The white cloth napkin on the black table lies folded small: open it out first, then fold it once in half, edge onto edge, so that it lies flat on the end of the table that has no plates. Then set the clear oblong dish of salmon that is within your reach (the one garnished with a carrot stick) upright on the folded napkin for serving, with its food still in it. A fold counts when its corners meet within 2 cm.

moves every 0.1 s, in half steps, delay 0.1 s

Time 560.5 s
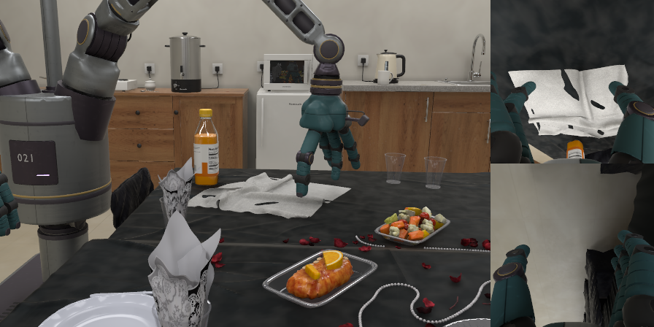C512 R356575471500600500600500493202t500381732i537616735m500616735r463616735e301428548 L553581573498600501445500416178t500604732i537336706m500398734r463340711e469422588

L497494500498502496500
hold
hold
hold
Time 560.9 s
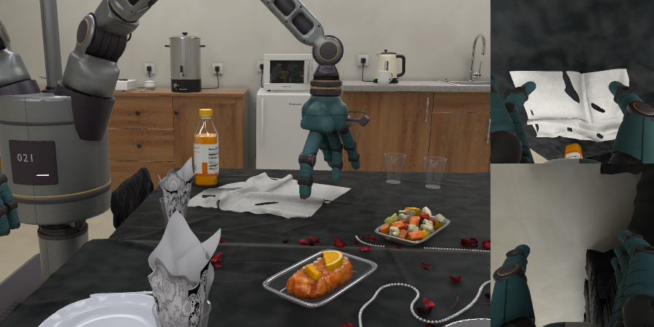C512 R356575471500600500600500493202t500381732i537616735m500616735r463616735e301428548 L553581573500600500447500415178t500604732i537336706m500398734r463340711e469422588

hold
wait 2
L497508500
L497524500
L499536501
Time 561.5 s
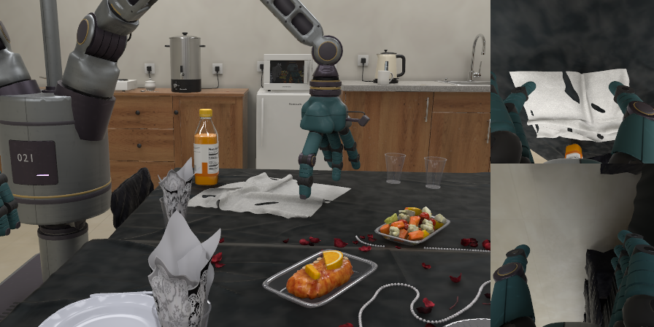C512 R356575471500600500600500493202t500381732i537616735m500616735r463616735e301428548 L553583573500600500446500416178t500604732i537336706m500398734r463340711e470423587

L500534503
L499522504
L497510503t500502500m500498500
L500502500497498500500t500508500m500492500
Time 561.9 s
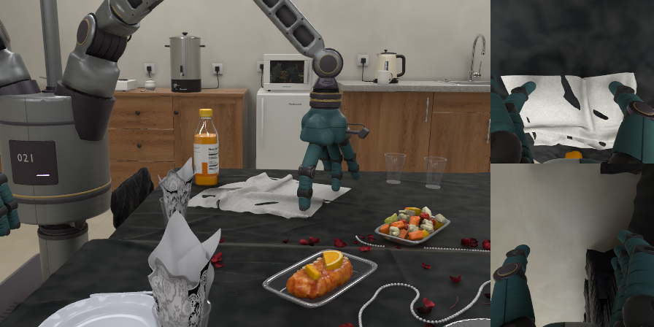C512 R356575471500600500600500493202t500381732i537616735m500616735r463616735e301428548 L553590573500600500446500416178t500604732i537336706m500398734r463340711e471427586

L503502500t500508501m500487500
L510500501500496500500t500510501m500488500
L511498499500496500500
L514498499500496500500t500506500
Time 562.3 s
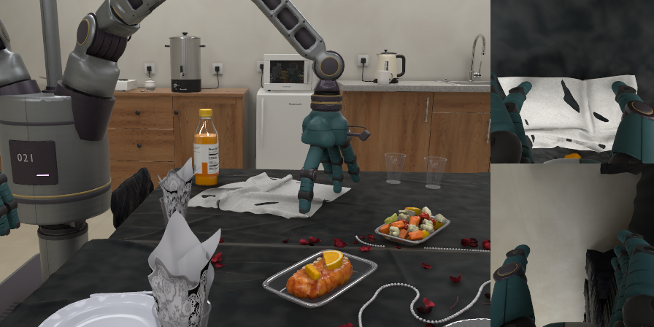C512 R356575471500600500600500493202t500381732i537616735m500616735r463616735e301428548 L554591573499600500448500415199t500614732i537336706m500386734r463340711e472428586

L516496501499494499500
L516496501499494499500
L514496499499494499500t500501500
L513496498500496500500
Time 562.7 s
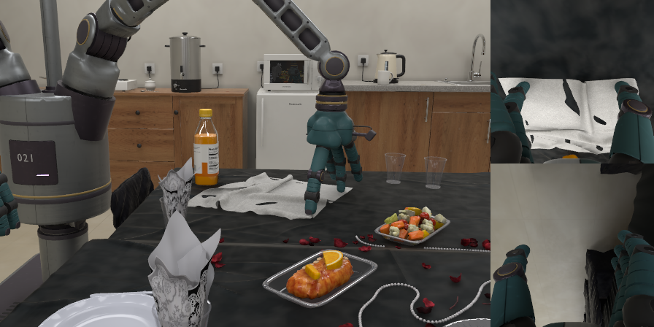C512 R356575471500600500600500493202t500381732i537616735m500616735r463616735e301428548 L558591573499600500451500413201t500620732i537336706m500383734r463340711e474431586

L515496498500496500500m500500501
L525498499499496499500t500499500
L535496497499496499500m500501500
L545496495499496499500
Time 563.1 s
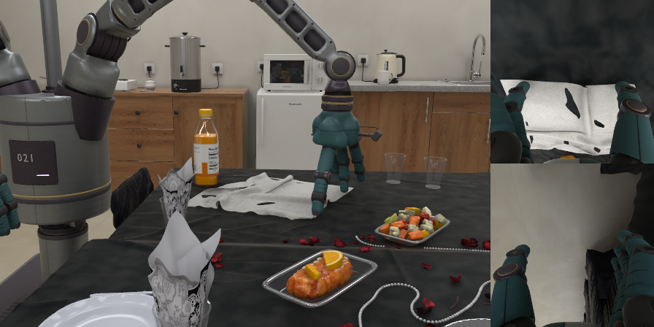C512 R356575471500600500600500493202t500381732i537616735m500616735r463616735e301428548 L561591572499600500455500411201t500620732i537336706m500382735r463340711e475434585

L549498494499496499500
L549496496499496499500
L548494495
L548496495499496499500
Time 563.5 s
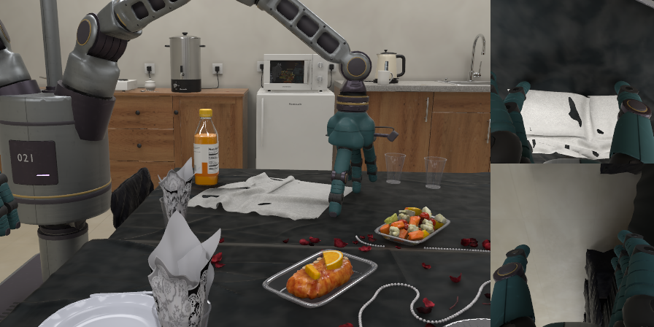C512 R356575471500600500600500493202t500381732i537616735m500616735r463616735e301428548 L572591570499600500457500410201t500619732i537336706m500384734r463340711e480443586

L546498494
L539496495
L528494496498498496500
L513496498
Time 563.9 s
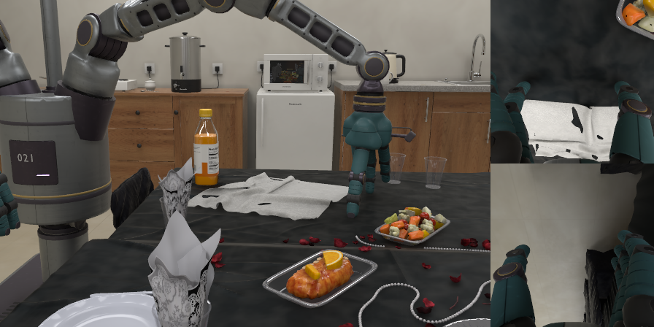C512 R356575471500600500600500493202t500381732i537616735m500616735r463616735e300428548 L581591569498600500459500409201t500619732i537336706m500384734r463340711e485453588

hold
hold
hold
L493482502t500497500m500503500r500496496
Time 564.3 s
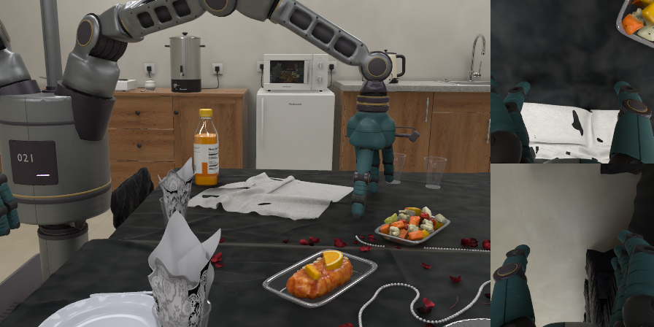C512 R356575471500600500600500493202t500381732i537616735m500616735r463616735e301428548 L583591568500600500460500408201t500619732i537336706m500384734r463340711e485454588

L486470503t500492500m500509500
L469462504500502500500t500488500m500512500
L449466508500504500500t500492501i500501501m500507502
L433476512500506500500t500485504i500508507m500525505r500499499
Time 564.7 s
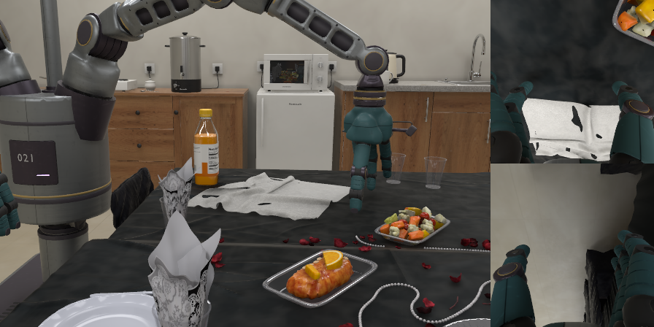C512 R356575471500600500600500493202t500381732i537616735m500616735r463616735e301428548 L580587569500600499460499409190t500611732i537336706m500393735r463342712e483447588

L421488515501506501500t500501499i500499500m500502499r500494495
L414494514501508501500t500501499m500498498
L418498512501508501500t500503497
L437508510502506504500t500492501i500503503m500512502r500499499
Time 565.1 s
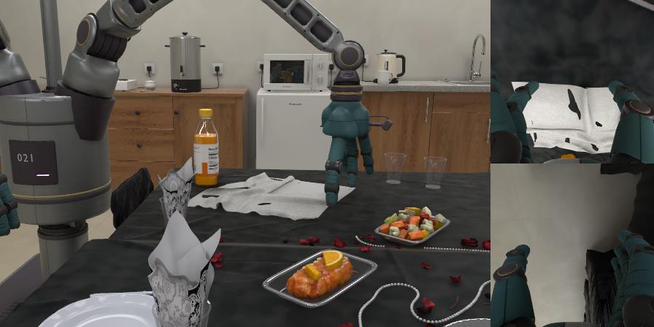C512 R356575471500600500600500493202t500381732i537616735m500616735r463616735e301428548 L563585571501600499454500411179t500607733i537337707m500400735r463339709e473428587

L459522509502504504500t500499499i500499500m500498499r500498498
L482526505m500496499
L493520502r500496496
L499512501
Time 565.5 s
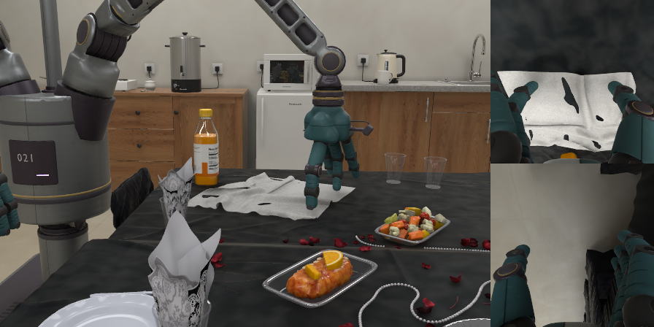C512 R356575471500600500600500493202t500381732i537616735m500616735r463616735e301428548 L556589573501600499452500412175t500604732i537336707m500400735r463339710e472427587

L499508501r500495496
L499504501
L499504501r500497497
hold
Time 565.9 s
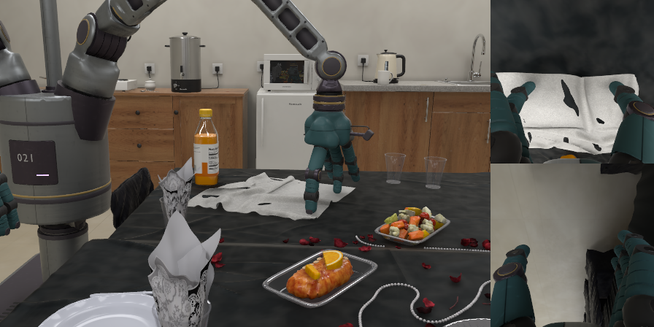C512 R356575471500600500600500493202t500381732i537616735m500616735r463616735e301428548 L556591572500600500452500412180t500605732i537337708m500396734r463336707e473430585

hold
hold
L500504503t500506500m500494500
R499496501 L504504501t500513500m500487500
L510504501499498501500t500516499m500482499
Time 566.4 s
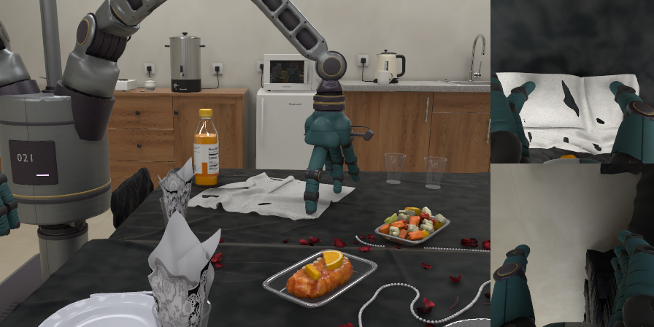C512 R356575471500600500600500493202t500381732i537616735m500616735r463616735e301428548 L556591573500600500452500412186t500608732i537337708m500394735r463336706e473430585

L513502501499496501500t500514499m500486499
L513502501t500505500m500491499
L514502502499498499500t500498501
L514500502499496499500m500499499
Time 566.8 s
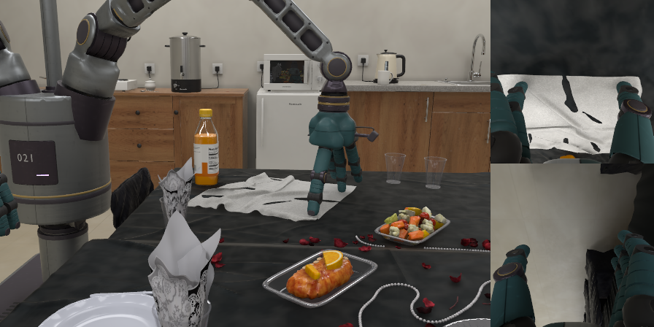C512 R356575471500600500600500493202t500381732i537616735m500616735r463616735e301428548 L559591572499600500454500411201t500623731i537337708m500376734r463336706e474433585

L514500502t500495501m500502500
L516500501499498499500m500503500
L517500499499498499500t500496502m500504501
L521500500499496499500m500505501
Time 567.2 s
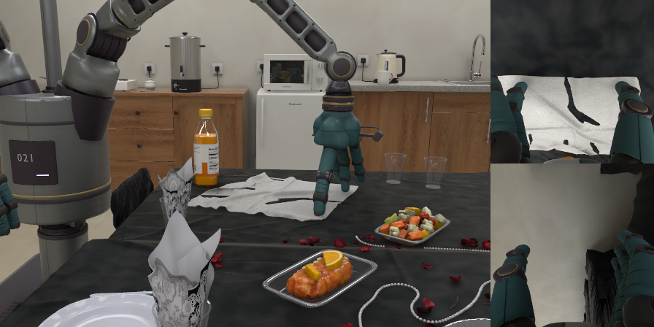C512 R356575471500600500600500493202t500381732i537616735m500616735r463616735e301428548 L562591572499600500456500410201t500620731i537337708m500378733r463336706e476435586

L527500500m500505502
L534502498499498499500t500497501m500505501
L540502498499498499500m500504501
L545502498499498499500m500504502
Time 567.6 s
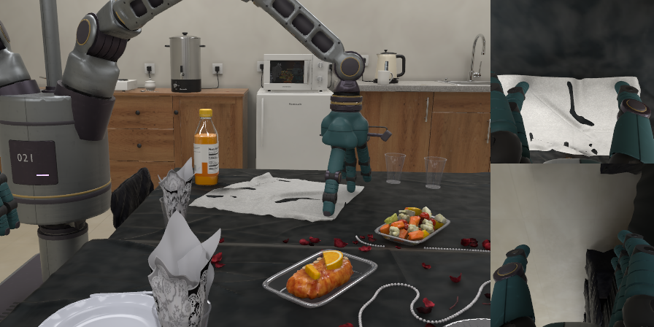C512 R356575471500600500600500493202t500381732i537616735m500616735r463616735e301428548 L568591571499600500458500409201t500619732i537337708m500381734r463336706e478438586

L544502499499498499500m500503502
L544502499499498499500
L541504500499498499500m500503501
L537504498497498497500
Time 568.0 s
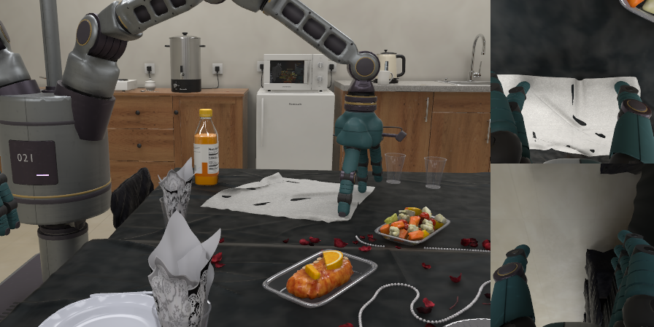C512 R356575471500600500600500493202t500381732i537616735m500616735r463616735e301428548 L577591571498600501460500409201t500619732i537337708m500383735r463336706e483449587

L525504499
L514504502
hold
L501504501
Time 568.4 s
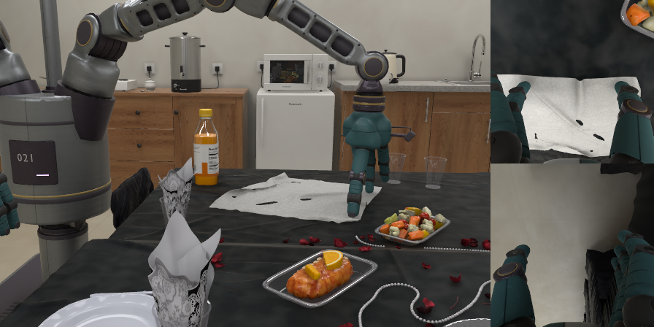C512 R356575471500600500600500493202t500381732i537616735m500616735r463616735e301428548 L581591570499600500460500408201t500619732i537337708m500384735r463336706e484452588

hold
hold
L499502501499500499500t500498501
L500500500501500499500m500501500
L500498500503500497500
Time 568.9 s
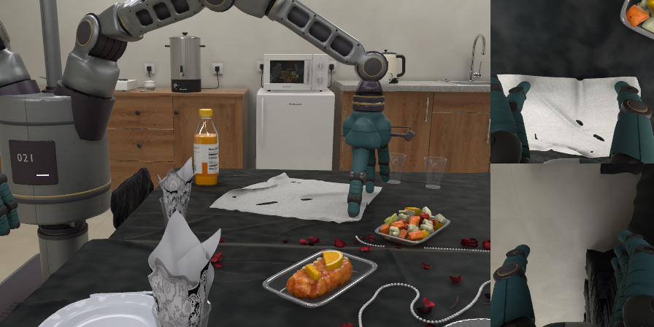C512 R356575471500600500600500493202t500381732i537616735m500616735r463616735e301428548 L581591570500600500460500408201t500619732i537337708m500384735r463336706e484451588

L499496501506500497500
L497496503m500499500
L496496507508498497500m500498500
L492496517t500499500
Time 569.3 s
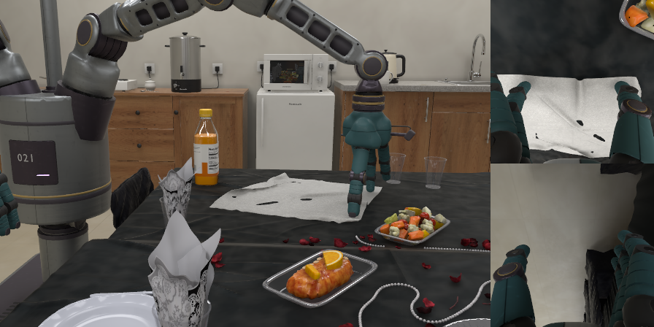C512 R356575471500600500600500493202t500381732i537616735m500616735r463616735e301428548 L581591570500600502460502408201t500619732i537337708m500384735r463336706e483451587

L487498526
L487500532
L486498530t500497501
L486498530t500496502
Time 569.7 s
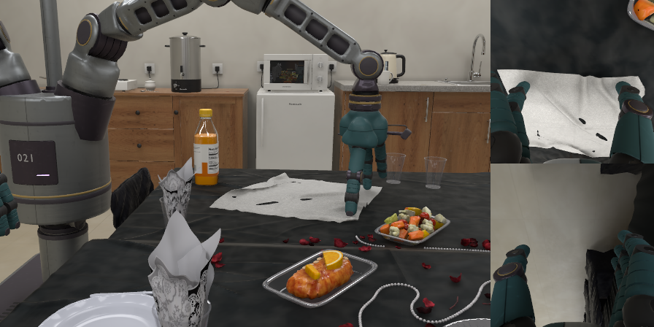C512 R356575471500600500600500493202t500381732i537616735m500616735r463616735e300428548 L579590575501600503461503408201t500621731i537337708m500383735r463336706e482447587

L486498530
L487498532
L486498530t500496502
L489498527
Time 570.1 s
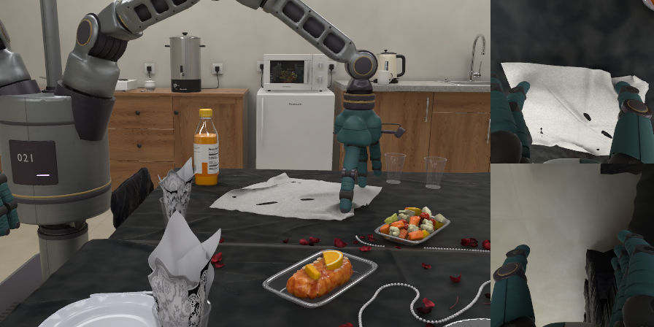C512 R356575471500600500600500493202t500381732i537616735m500616735r463616735e301428548 L577590580501600503461503408201t500621731i537337708m500383735r463336706e482443589

L490498520t500496502
hold
Lt500496501
L499500504
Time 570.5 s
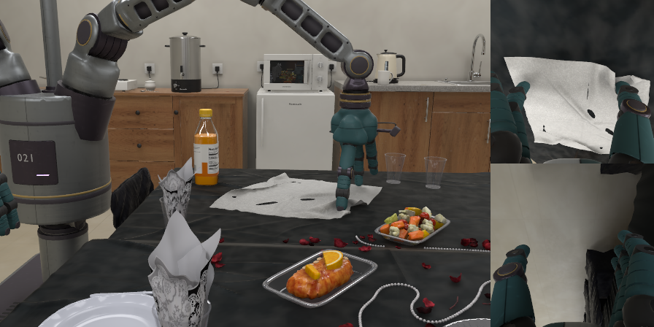C512 R356575471500600500600500493202t500381732i537616735m500616735r463616735e301428548 L576590583501600503461503408201t500620732i537337708m500383735r463336706e481441590

hold
L499496507
L497484503
L496472496
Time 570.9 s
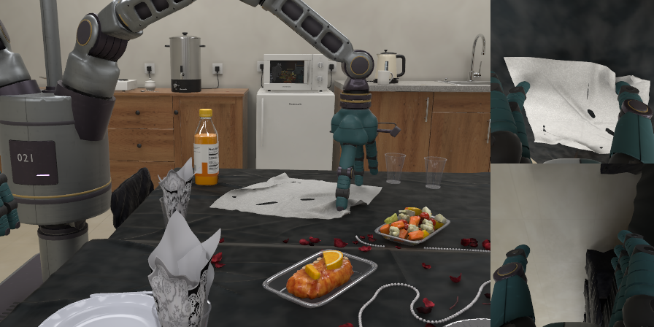C512 R356575471500600500600500493202t500381732i537616735m500616735r463616735e301428548 L576590583501600503461503408201t500620732i537337708m500383735r463336706e481442590

L489462479t500499501
L483464465t500502500
L477482454
L474504452t500502499
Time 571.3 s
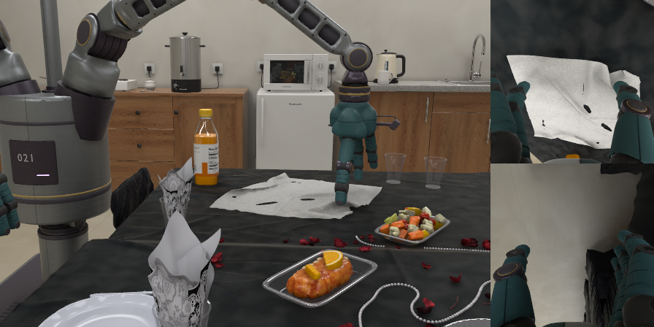C512 R356575471500600500600500493202t500381732i537616735m500616735r463616735e301428548 L574584579502600504460505408201t500618733i537337708m500383735r463336706e478437588

L482522470
L492528490
L499522504
L500514500
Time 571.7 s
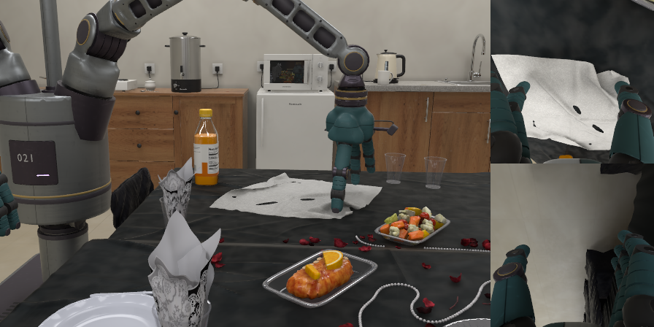C512 R356575471500600500600500494202t500381732i537616735m500616735r463616735e301428548 L571588572502600506461506408201t500619732i537337708m500383735r463336706e476440583

L506502487
L511502470
L517502461501500499500
L517500461
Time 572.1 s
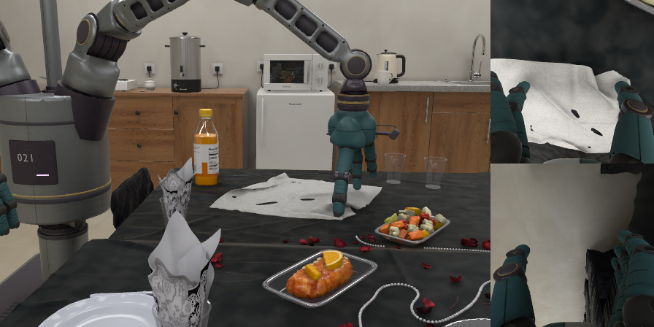C512 R356575471500600500600500493202t500381732i537616735m500616735r463616735e300428548 L572590569501600504460504408201t500619732i537337708m500383735r463336706e478443583

L515500462
L515500460
L515500460
L515496465
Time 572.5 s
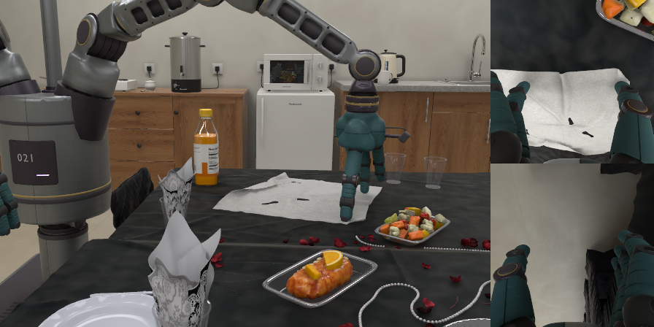C512 R356575471500600500600500493202t500381732i537616735m500616735r463616735e301428548 L575590561500600504460504409201t500619732i537337708m500383735r463336706e479449582

L510470477
L504444490
L500434497
L497446503
